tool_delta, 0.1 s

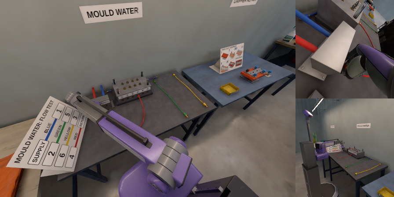R -421 741 536, -15 99 0, 93 14 35, 12, tips 12 33 122, 24 61 123, 4 59 123, -8 29 63, -18 28 71. Base. Camera 808, 0 74 67, 100 0 0

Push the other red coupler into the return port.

R506498500501501499488t504515495i499493498m501488494r500500499l501500501
